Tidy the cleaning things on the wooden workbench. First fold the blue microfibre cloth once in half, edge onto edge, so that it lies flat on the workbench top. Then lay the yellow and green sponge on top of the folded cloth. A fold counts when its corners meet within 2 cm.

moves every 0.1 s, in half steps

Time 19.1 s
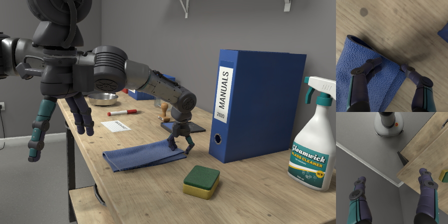C515 R465533332500600500532500595083t500450596i508549597m492549597e420472304 L513579442507596527586508450029t500519595i508480596m492479596e465518404

L496500501t500497500i500502500m500502500
L496500501t500492498i500507499m500507499
L495500503t500485495i500512497m500512497
L495500503t500484494i500513496m500513496
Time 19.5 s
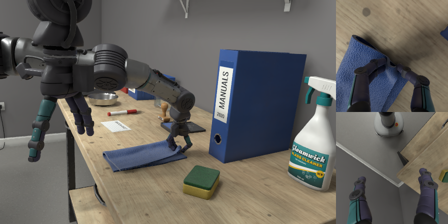C515 R465533332500600500532500595083t500450596i508549597m492549597e420472304 L512579442507596527586508450011t500510593i508488595m492487595e465517403

L495500503t500488496i500511497m500512497
L495500503t500493498i500508498m500508498
L495500503t500495499i500506499m500506499
L495500503t500494499i500507499m500506499
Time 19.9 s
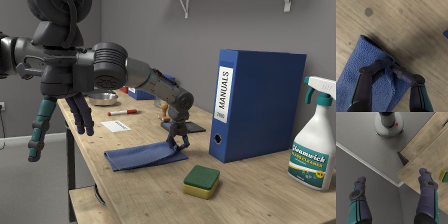C515 R465533332500600500532500595083t500450596i508549597m492549597e420472304 L511579443507596527586508450000t500504592i508493594m492493594e465516403

L493500502t500494498i500507498m500506499
L493500502t500493497m500507498
L495500503t500492497i500508497m500508498
Lt500492496
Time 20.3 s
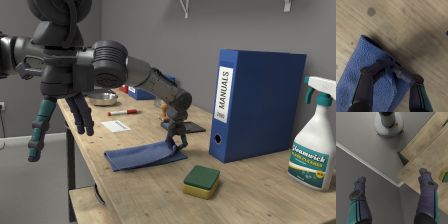C515 R465533332500600500532500595083t500450596i508549597m492549597e420472304 L510579443507596527586508450000t500503593i508494595m492494595e465515402

L498498501t500491496i500509497m500508497
L495490497
L492482492i500509496
L490472483t500490495i500510496m500509497
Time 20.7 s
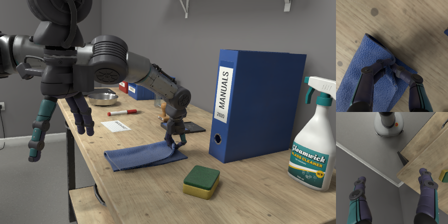C515 R465533332500600500532500595083t500450596i508549597m492549597e420472304 L509577442507596527586508450000t500503593i508494596m492494595e466513401

L490468477m500509496e501470463
L493478478e500480469
L498492483t500491496i500509496m500508497
Lt500494497i500507497m500506498
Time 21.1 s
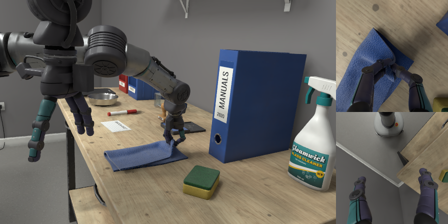C515 R465533332500600500532500595083t500450596i508549597m492549597e420472304 L508573438507596527586508450000t500503594i508494596m492494596e466508395

L499500498t500495498i500505498m500505498
Lt500497499i500504499m500503499
Lt500499500i500503499m500502499
L502500501t500500501i500502500m500501500
L504508499t500501501
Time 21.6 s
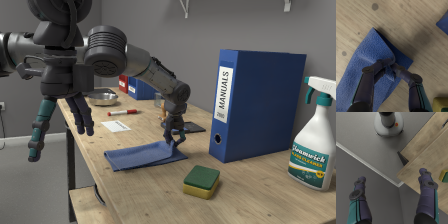C515 R465533332500600500532500595083t500450596i508549597m492549597e420472304 L508574438507596527586508450000t500504595i508493597m492493596e466508395

L507514496i500501500m500501500
L512518495t500502500i500500499m500500499
L512518495t500503501m500499500
L507512498t500507501i500495500m500495500
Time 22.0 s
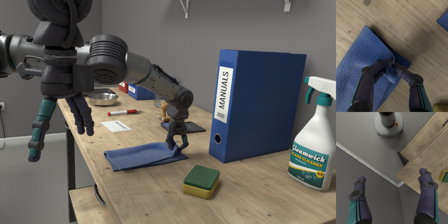C515 R465533332500600500532500595083t500450596i508549597m492549597e420472304 L510577437507596527586508450002t500507595i508493596m492493596e466512396

L502504499t500508501i500493501m500493501
Li500494500
Lm500497500
hold
Lt500501500i500499500m500499500
Lt500503500i500497500m500497500
hold
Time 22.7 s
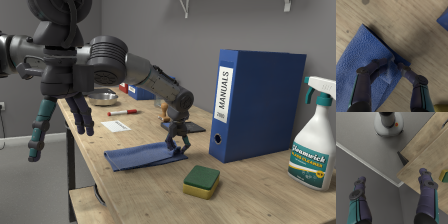C515 R465533332500600500532500595083t500450596i508549597m492549597e420472304 L510578437507596527586508450016t500514596i508487596m492487597e466513396

hold
hold
Lt500504500i500496500m500496500
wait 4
L500498500t500501500i500498500m500498500
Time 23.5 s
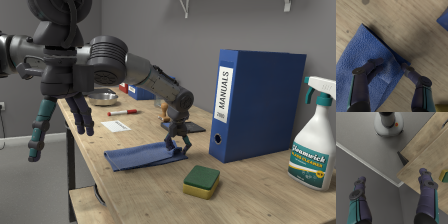C515 R465533332500600500532500595083t500450596i508549597m492549597e420472304 L510578437507596527586508450028t500520596i508481596m492481597e466513396

L500492500t500503500i500496500m500496500
L500482500t500501500i500498500m500498500
L499464496t500504500i500496500m500496500
L500446492t500504500i500496500m500496500
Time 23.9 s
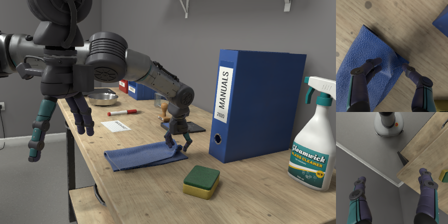C515 R465533332500600500532500595083t500450596i508549597m492549597e420472304 L510574437507596527586508450033t500522596i508478596m492478597e466510395

L501446490
L503460490i500498500m500498500
L502478492
hold
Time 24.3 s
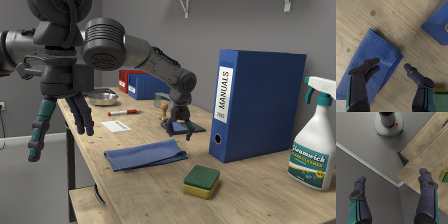C515 R465533332500600500532500595083t500450596i508549597m492549597e420472304 L511565435507596527586508450039t500526596i508475596m492475597e465504393

hold
hold
L495510511495500503500
L493520521490498506500
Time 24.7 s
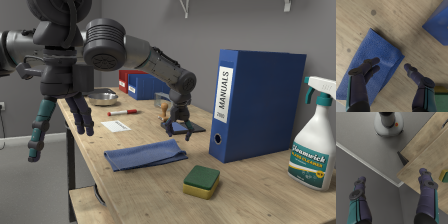C515 R465533332500600500532500595083t500450596i508549597m492549597e420472304 L510566436505597524586508450039t500526596i508475596m492475597e465505394

L489530528485498509500
L488536530485498511500
L493536521490500508500
L498532508495500503500
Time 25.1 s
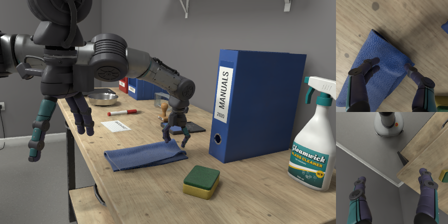C515 R465533332500600500532500595083t500450596i508549597m492549597e420472304 L508574441499599516586509450039t500526596i508475596m492475597e465512404

L500528500
L500522500
L500514500
L500504500
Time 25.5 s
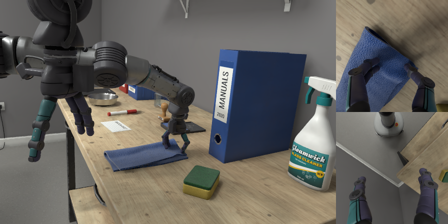C515 R465533332500600500532500595083t500450596i508549597m492549597e420472304 L508578441499599516586508450040t500526596i508475596m492475597e465516406

L500482500
L498466499
L497472497
L495484495
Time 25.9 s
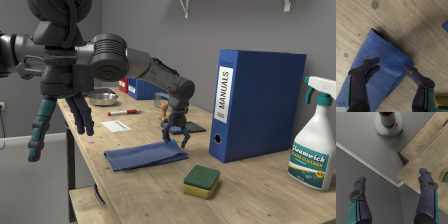C515 R465533332500600500532500595083t500450596i508549597m492549597e420472304 L508573440500599516586508450040t500526596i508475596m492475597e465512404

L492484492
L487480488
L480480482499504502500
L471480476499510502500
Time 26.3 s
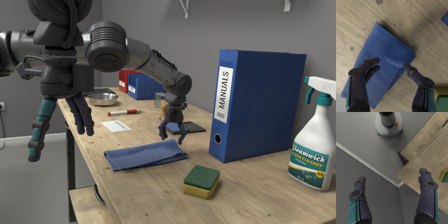C515 R465533332500600500532500595083t500450596i508549597m492549597e420472304 L505570438499599515586509449040t500526596i508475596m492475597e465506400

L461486467498520501500
L452490461495528503500
L446494455495534505500e483450461
L442494452495536505500i500501500
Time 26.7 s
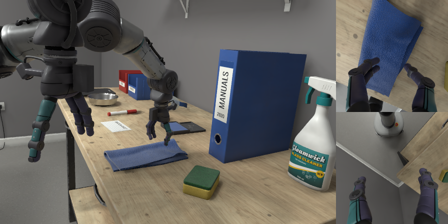C515 R465533332500600500532500595083t500450596i508549597m492549597e420472304 L496568430500599513574508434040t500526596i508475596m492475597e463494392

L441494449495536505500
L441496449495536505500
L442496452495538505500
L442496452493538504500t500499500m500501500
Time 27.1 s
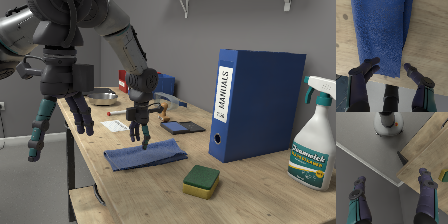C515 R465533332500600500532500595083t500450596i508549597m492549597e420472304 L482567418500600508550507414039t500526596i508476596m492475597e457484387

L446496453493534504500
L451496458495532503500
L461498467497524503500
L475498479497516503500
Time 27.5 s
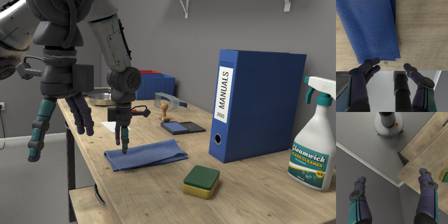C515 R465533332500600500532500595083t500450596i508549597m492549597e420472304 L473566410499600505531505405038t500525596i508476596m492476597e452476387

L488498491
hold
hold
L500510500
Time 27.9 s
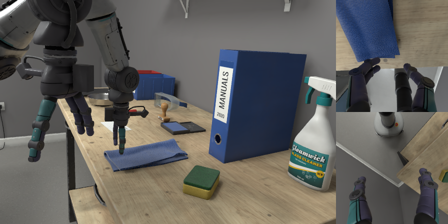C515 R465533332500600500532500595083t500450596i508549597m492549597e420472304 L472566409499600504529505404038t500525596i508476596m492476597e452476387

L501520498
L501532498
L498540499
L498540499
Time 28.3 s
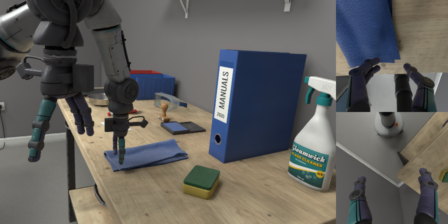C515 R465533332500600500532500595083t500450596i508549597m492549597e420472304 L472573409498600504529505405038t500525596i508476596m492476597e455479389

L500532500
L500520500
L500512500t500498500i500502500m500502500
L499510502t500496499
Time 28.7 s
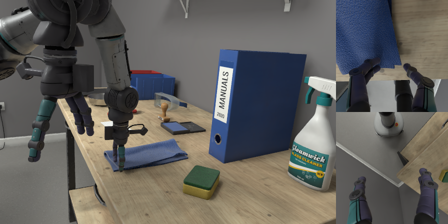C515 R465533332500600500532500595083t500450596i508549597m492549597e420472304 L472578409499600504529505404037t500524596i508476597m492476597e458483392

L499510504t500491498i500506499m500506499
L497510505t500498500i500502500m500503500
L497508505t500498500i500502500
L498504506t500492498i500507499m500507499
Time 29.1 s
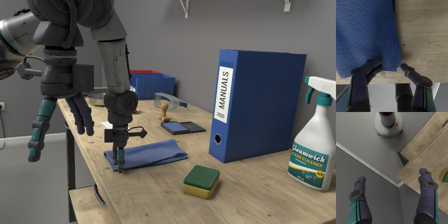C515 R465533332500600500532500595083t500450596i508549597m492549597e420472304 L471580410499600504529505405028t500520596i508480596m492480596e458485394

L498500506t500485495i500511497m500512497
L498500506t500484494i500512497m500513496
L498500506t500488496i500511498m500511497
L497500505t500492497i500508498m500508498
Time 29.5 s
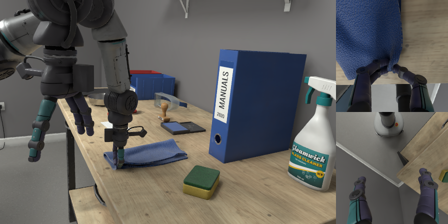C515 R465533332500600500532500595083t500450596i508549597m492549597e420472304 L471580411499600505529505405004t500506592i508490594m492491594e459485395

L497500505t500493498i500508498m500507498
L498500506t500492497m500507498
L498500506i500508498m500507498
Lt500492497m500508498
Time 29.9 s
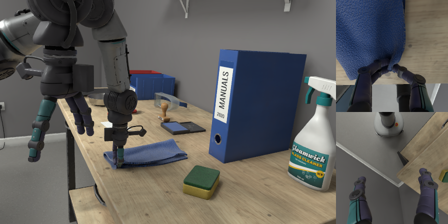C515 R465533332500600500532500595083t500450596i508549597m492549597e420472304 L471580412499600504529505405003t500506593i508491595m492491595e458484396

L497500503t500491496
L497500503i500509497m500509497
Lt500490496
L498492501
